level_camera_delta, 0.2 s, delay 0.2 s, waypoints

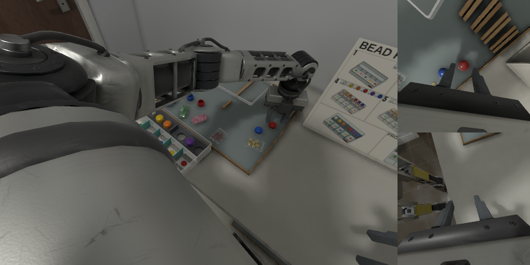R 309 397 39, -35 87 36, 71 0 70, 48. L 267 499 438, 0 100 0, 98 0 -21, 39. Base. Head 50 53. Camera 1341, 0 80 61, 100 0 0

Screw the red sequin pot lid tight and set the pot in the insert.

R499500500500500501500 L500520501500500500500
